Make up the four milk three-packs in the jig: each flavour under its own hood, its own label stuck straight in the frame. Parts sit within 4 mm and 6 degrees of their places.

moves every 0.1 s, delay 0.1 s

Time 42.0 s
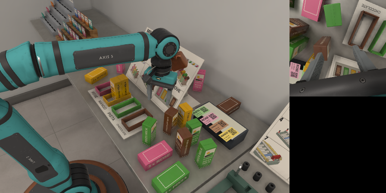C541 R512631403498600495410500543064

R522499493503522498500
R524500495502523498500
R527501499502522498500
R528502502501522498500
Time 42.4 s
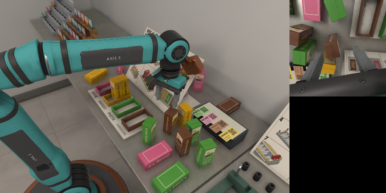C541 R520631401499600499425500566064

R529503506501520499500
R529504509500518499500
R527504511500516499500
R525504512500514499500
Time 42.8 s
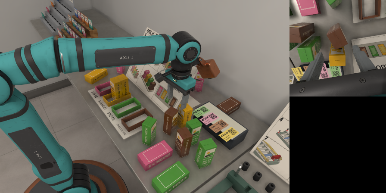C541 R530632403500600500442500581064

R522505511500512500500
R519508509500509500500
R514510506500506500500
R509510504
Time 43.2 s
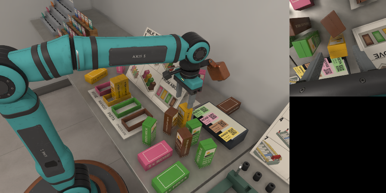C541 R538635406500600500454500589064

R504506502
hold
R500500500
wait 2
R500506500
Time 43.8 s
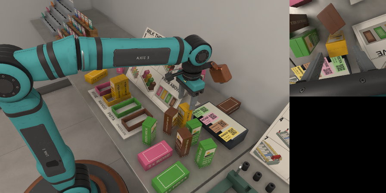C541 R540637407500600500455500589064

R500513499
R500519500
R500522500
R500521500
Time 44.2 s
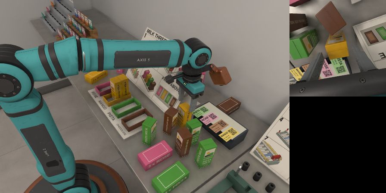C541 R540641407500600500455500589064

R500519500
R500516500
R500512500
R500508500
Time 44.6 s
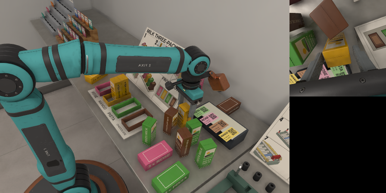C541 R541648407500600500455500589064

hold
hold
hold
R499498500500500500496
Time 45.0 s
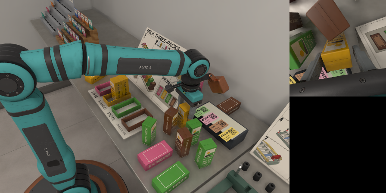C541 R541650407500600500455500589064

hold
R499499500500500500496
hold
R499499500500500500496
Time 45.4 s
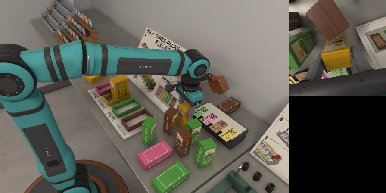C541 R541650407500600500455500589056

hold
R499499500500500500496
hold
R499499500500500500496
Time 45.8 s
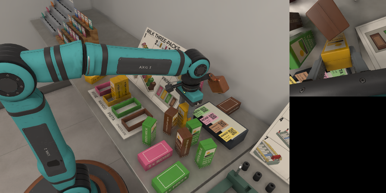C541 R541650407500600500455500589048

hold
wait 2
R498491499
R498482499
R498470499
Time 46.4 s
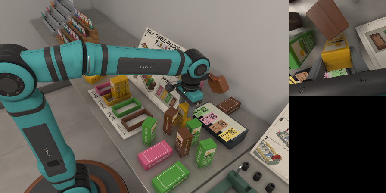C541 R541649407500600500455500589048

R499461499
R500451500
R500445500
R500440500
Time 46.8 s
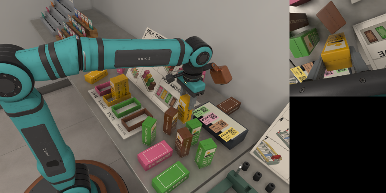C541 R541636407500600500455500589048

R498441500
R486448501
R471458503500499500500
R453473505
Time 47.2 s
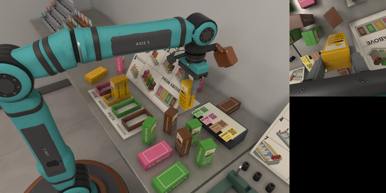C541 R539618408500600500455500589048

R442485506500498500500
R436494507500498500500
R434497507500498500500
R434499507500498500500
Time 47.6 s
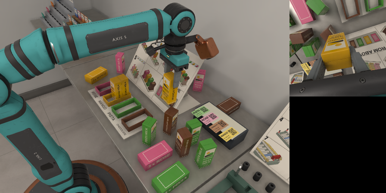C541 R520613410500600500453500588048

R435500506500498500500
R436500507501497500500
R436499509
R437500513501498501500
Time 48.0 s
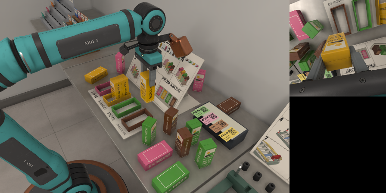C541 R499613412501600500451501587048

R438503516500498501500
R441508521500498501500
R445513525500497500500
R448517531
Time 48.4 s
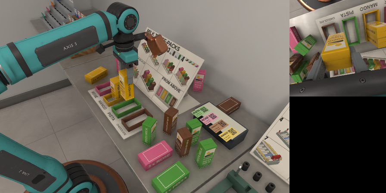C541 R478615418501600499449501586048

R452519536501497501500
R454521539
R458521539501498501500
R461521538501498501500
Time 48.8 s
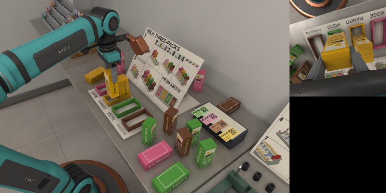C541 R462621429501600500446501584048

R466520535
R476522531
R487524526500499501500
R498525519
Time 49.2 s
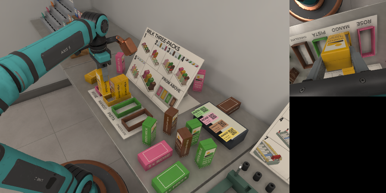C541 R452629440501600500445500583048

R506524514
R509520508
R508516505
R505509503
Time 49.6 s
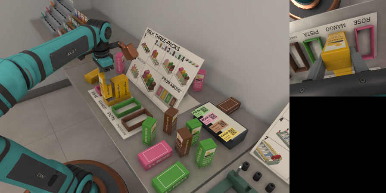C541 R454637445500600500444500583048

hold
hold
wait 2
R500500500
R502502501
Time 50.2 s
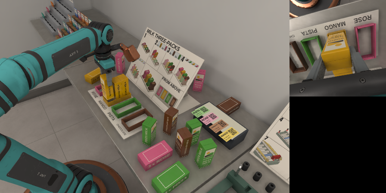C541 R455639446500600500444500583048

R503504501
R503505502
R502505501
R500505500
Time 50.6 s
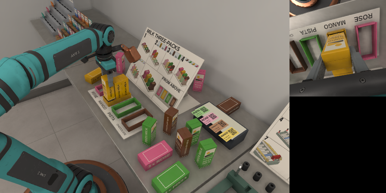C541 R456641446500600500444500583048

R500505500
R499505500
R500505500
R499505500
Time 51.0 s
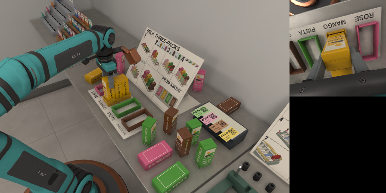C541 R456643447500600500444500583048

R499506499
R499506499
R499506499
R500506500
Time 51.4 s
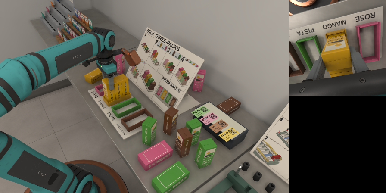C541 R456646447500600500444500583048

R499506500
R499504500
R499502499
hold
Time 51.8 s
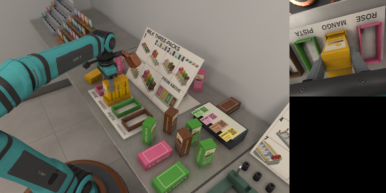C541 R456648447500600500444500583048

hold
hold
R499500500500500500514
R499500500500500500513
hold
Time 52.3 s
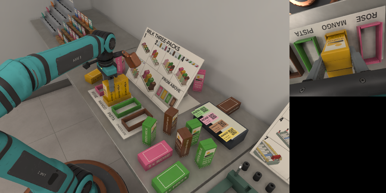C541 R456648447500600500444500583054

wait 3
R499498499
R499492499
R499483499
R499473500
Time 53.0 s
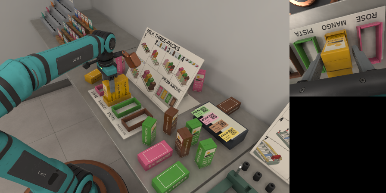C541 R456648447500600500444500583061

R500466500500499499500
R505459501500497500500
R513454503500493500500
R525455505500487500500
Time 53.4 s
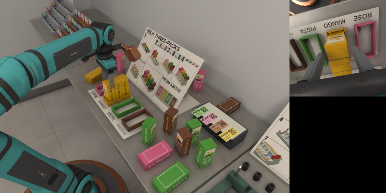C541 R456638447500600500443500582061

R534460508500482500500
R541467509500479500500
R544471510500478500500
R545472510500477499500
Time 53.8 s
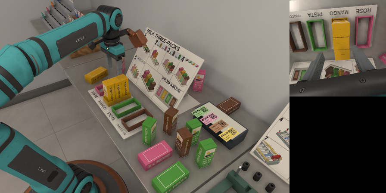C541 R466624449500600500430500571061

R544470510500477499500
R543469510500477499500
R543469509500478500500
R544470509500478500500
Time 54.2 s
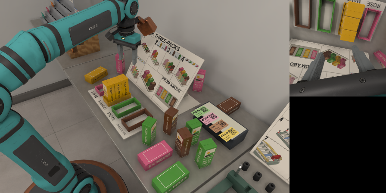C541 R481614453500600500413500550061

R545471509500478500500
R546472509500477499500
R546475509500477499500
R546478509500477499500
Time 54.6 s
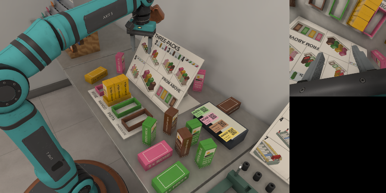C541 R496604456500600501403499525061

R546481509500478500500
R545483509500478500500
R545485509500478500500
R545488510500477500500
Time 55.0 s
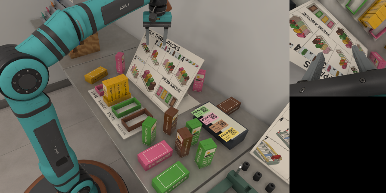C541 R512598460500600501400500499061

R545490511500477499500
R546493511500477499500
R546496510500478499500
R546498510500478500500
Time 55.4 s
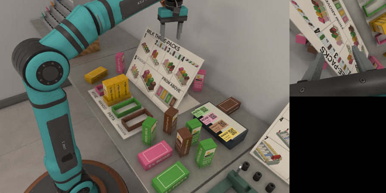C541 R528594464500600501404500472061

R546500510500478500500
R546501510500477500500
R546502510500477499500
R546503510500477499500
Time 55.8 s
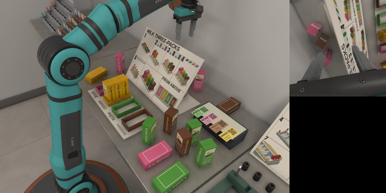C541 R543594467499600501415500448061

R545505510499478500500
R542512510499478500500
R539522509500478500500
R531535507500480500500
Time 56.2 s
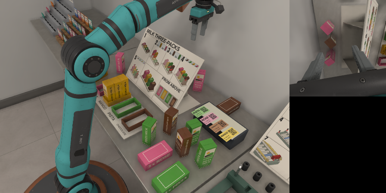C541 R559596471499600500432500427061

R522546504500483500500
R512554502500487499500
R506558500500490499500
R502557499500493499500
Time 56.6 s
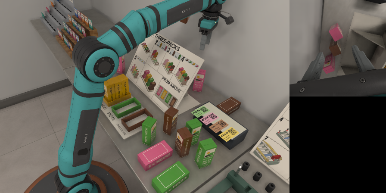C541 R568610473499600500449499414061

R502555499500494500500
R501551500500495500500
R500547500501496500500
R499541500
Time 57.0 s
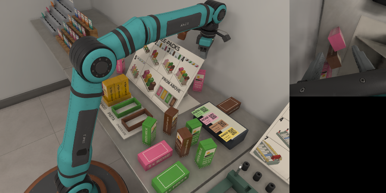C541 R569630473500600500456500410061

R499536500
R499530500
R500525500
R499519499
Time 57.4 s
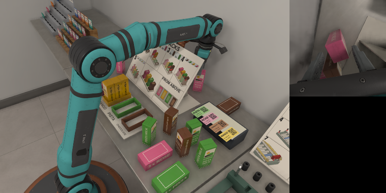C541 R569643474500600500458500409061

R499515499
R499509499
hold
hold
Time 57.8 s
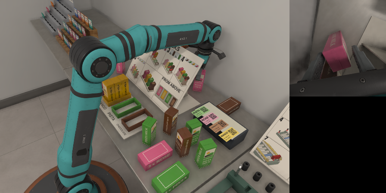C541 R569649474500600500458500409061

hold
R499498500500499500496
hold
R499499500500500500496
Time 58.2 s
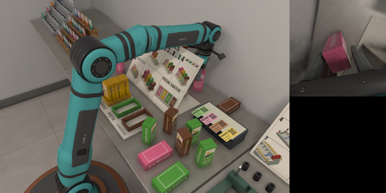C541 R569649474500600500458500409057

R500499499
R500499499500500500496
hold
R499498499500500500496
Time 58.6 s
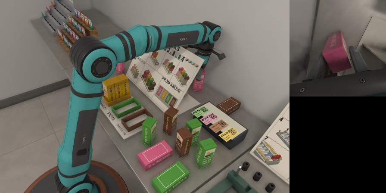C541 R569650474500600500458500409049

hold
R499498499500500500496
hold
R499499500500500500496
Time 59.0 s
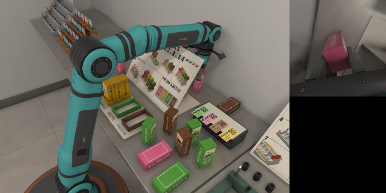C541 R569649474499600500458500409041

hold
R499499500500500500496
hold
R500500499500500500496
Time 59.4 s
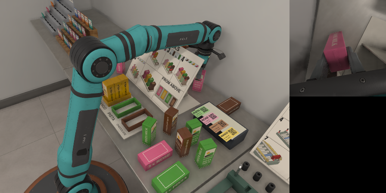C541 R569649474499600500458500409038

hold
hold
R499491499500502500500
R499482500500505500500
R499470500500507499500
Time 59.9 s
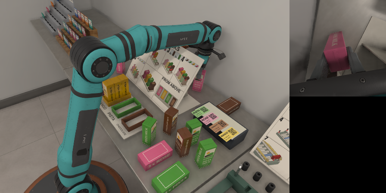C541 R569649474499600500458500409038

R500461500500509499500
R500452499500510499500
R499446499500510500500
R498440499500509500500
